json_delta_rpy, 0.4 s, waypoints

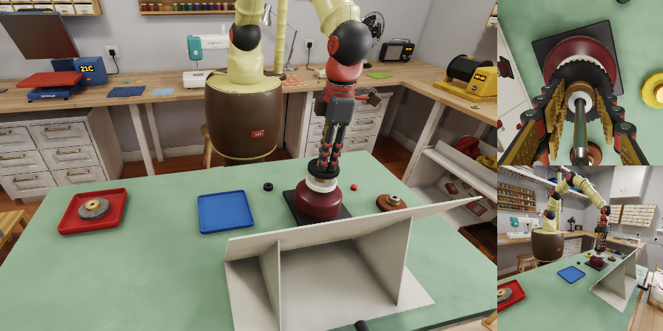R 685 0 176, 0 0 -100, -94 34 0, 35. Base. Camera 1150 -380 547, -77 28 -57, 33 94 0

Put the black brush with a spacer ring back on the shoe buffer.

{"arm": {"position": {"x": -0.6, "y": -0.3, "z": -6.7}, "rotation": {"roll": -0.1, "pitch": -0.1, "yaw": 0.0}, "grip": 0.19}, "base": {"forward": 0.1, "left": -0.2, "turn_left": 0.0}}
